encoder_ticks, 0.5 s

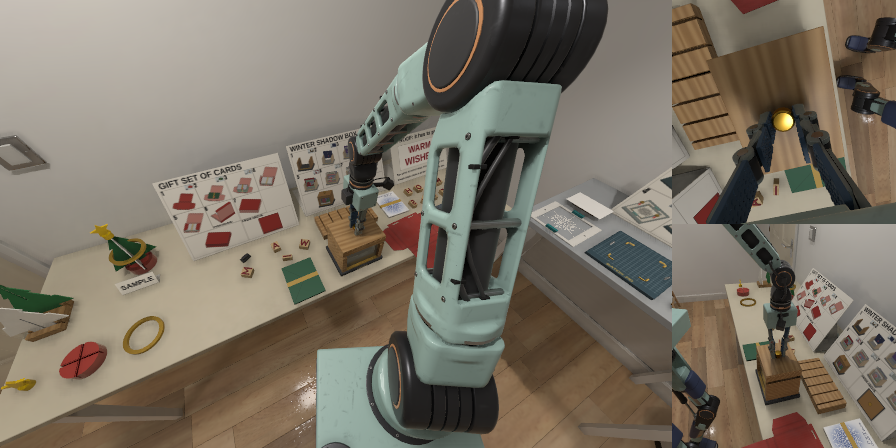R joints 6 26 14 113 -9 41 80, 470 44 169, 0 1 -100, -92 -38 0, 24. Torso joints 405. Base. Camera -2 131 738, 65 -3 -76, -5 -100 0
2115,2344,2203,3339,1950,2518,2963,24,405,0,0,2048

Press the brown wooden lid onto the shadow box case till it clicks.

2111,2362,2198,3342,1945,2499,2967,0,406,0,0,2048
